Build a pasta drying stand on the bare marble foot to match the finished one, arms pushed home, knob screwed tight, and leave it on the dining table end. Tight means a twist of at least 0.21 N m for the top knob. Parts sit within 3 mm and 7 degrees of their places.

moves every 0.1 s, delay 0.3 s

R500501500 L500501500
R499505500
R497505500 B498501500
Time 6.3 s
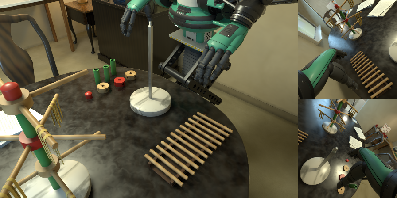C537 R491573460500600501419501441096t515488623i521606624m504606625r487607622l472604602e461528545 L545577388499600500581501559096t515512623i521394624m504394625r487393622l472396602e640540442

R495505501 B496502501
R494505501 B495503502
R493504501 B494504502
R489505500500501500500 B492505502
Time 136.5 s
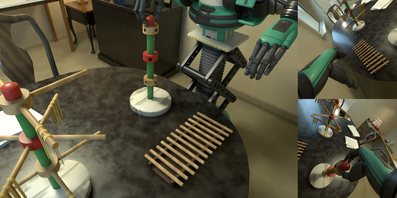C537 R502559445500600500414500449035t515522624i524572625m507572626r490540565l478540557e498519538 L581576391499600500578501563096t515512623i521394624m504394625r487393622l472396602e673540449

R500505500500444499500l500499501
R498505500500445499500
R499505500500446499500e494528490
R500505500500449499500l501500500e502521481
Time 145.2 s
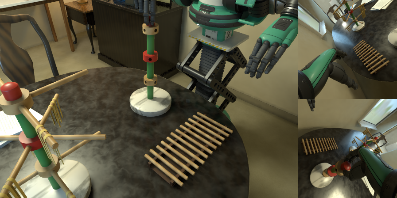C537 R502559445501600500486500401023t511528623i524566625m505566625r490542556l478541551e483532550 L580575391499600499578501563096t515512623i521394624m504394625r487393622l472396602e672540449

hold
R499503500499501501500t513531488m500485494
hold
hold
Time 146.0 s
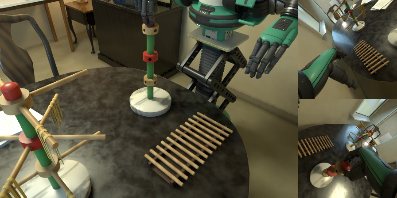C537 R502560445500600500471500404022t510529623i524565625m505566625r490543556l478542550e485528549 L580575391499600500578501563096t515512623i521394624m504394625r487393622l472396602e672540449

R500504500499511500500
Rt515532487i497485495m500486494
hold
hold
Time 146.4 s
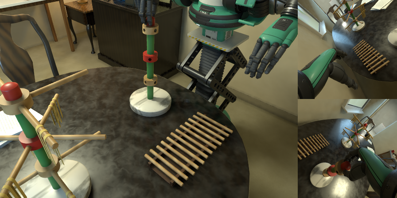C537 R502560445501600500453501412022t511528623i524565625m505566625r490543556l478542550e487526548 L581575391499600500578501563096t515512623i521394624m504394625r487393622l472396602e672540449

R500503499t511524491i497488496m500489495
R501503499500501500500t504508498i499496499m500496499
Rt499500500i500501500m500501500
Rt500499500i500501500m500502500
Rt501499500i500502500m500502500
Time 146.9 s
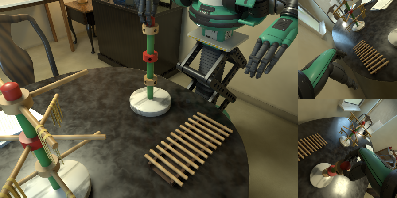C537 R502560445501600500450500414023t512528624i524566625m506566625r490543556l478542550e487525547 L580575391499600500578501563096t515512623i521394624m504394625r487393622l472396602e672540449

Rt501499500i500502500m500502500
Rt501494500i500505500m500506500r500499501l500499501
Rt503490500i500508500m500510500r500500503l501497503
Rt503492500m500507500r500498506l500499504
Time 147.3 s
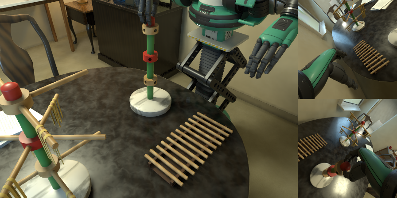C537 R502559445501600500449500414028t510525624i524568625m506568625r490543556l478542550e488525547 L580575391499600500578501563096t515512623i521394624m504394625r487393622l472396602e672540449

Rt503496500i499504500m500503500r500499503l501498504
Rt501500500i499501500m500499500r500497504l501499505
Rt501499500i500501500m501500500r500498504
R500503500i500501500l500501503
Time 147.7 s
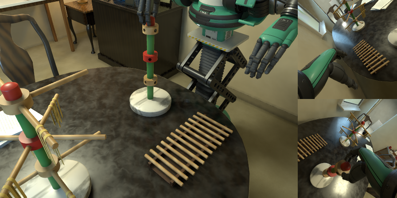C537 R502559445501600500449500414044t513517624i524576625m506577625r490542559l478540553e488525547 L580575391499600500578501563096t515512623i521394624m504394625r487393622l472396602e672540449

Rm500501500r500500502l500500502
Rr500501501
R500505501r500501501
hold
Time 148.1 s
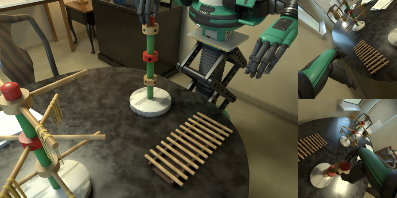C537 R502559445501600500449500414046t515516624i524577625m507577625r490539564l479539558e488525547 L580575391499600500578501563096t515512623i521394624m504394625r487393622l472396602e672540449

Rr500500501
R500500500
R500492500
R500484500t500505500i500495500m500495500
R500481500e507489500
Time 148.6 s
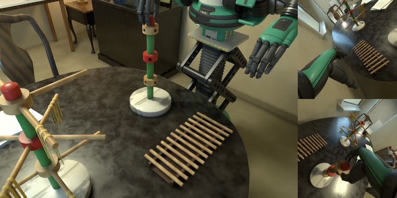C537 R502559445501600500449500414047t515516624i524577625m506578625r490540566l479539560e488525547 L580575391499600500578501563096t515512623i521394624m504394625r487393622l472396602e672540449

R494481504498501497500i500495500m500495500
R486483509495502493500t500503500i500496500m500495500
R474491517493502489500t500503500i500497500
R462500523492502487500m500498500
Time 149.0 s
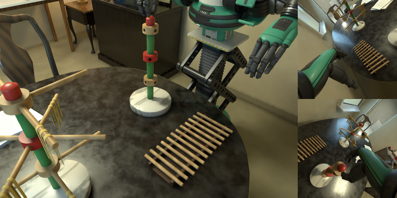C537 R502550445501600500449500414039t515520624i524573625m506573625r490540566l479539560e490522547 L581575391499600500578501563096t515512623i521394624m504394625r487393622l472396602e672540449

R456510527491503485500t500499500
R455518528490503485500t501508499i500495499m500496499r500500499l500501499e477529544
R457526527489503485500t500501500i500499500m501500500r500501500l500501500e481531545
R459531526489503485500t500506499i500497499m500497499e485533542
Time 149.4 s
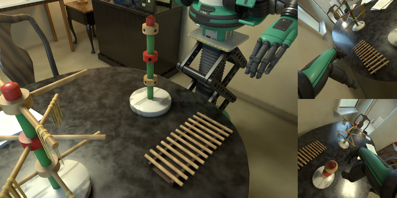C537 R490545452517598489446500416032t515522624i524570625m506569625r490540566l479539560e483526556 L581575391499600500578501563096t515512623i521394624m504394625r487393622l472396602e672540449

R461535525490503485500t499498501i500502501m500502501r500500501e490534539
R462538524489503485500l501499500
R464541523489504485500
R465543522489504485500i500501500
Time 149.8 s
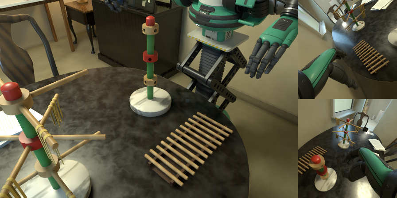C537 R473554462537589473442499418025t515527623i524567625m506567624r490541566l478540559e475539575 L581575391499600500578501563096t515512623i521394624m504394625r487393622l472396602e672540449

R466543521489503486500
R466544521489503486500
R466543522488503486500
R466542522488503486500
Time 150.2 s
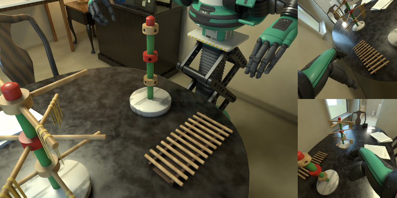C537 R458569471553573457438500422030t515524624i524569626m506569625r490540567l479539559e474553589 L580575391499600500578501563096t515512623i521394624m504394625r487393622l472396602e672540449

R466541522488503486500
R466540521488504486500e504525501
R469536519488503488500e504526495
R474531517490503490500e504528490
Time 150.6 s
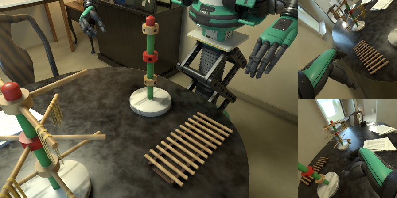C537 R444584479564553444434500425030t515524624i524569626m506569625r490540567l479539559e475566596 L580575391499600500578501563096t515512623i521394624m504394625r487393622l472396602e672540449

R480526513492502491500e505526488
R486522510494502493500e504521489
R492516505496501496500e503514492
R496509502
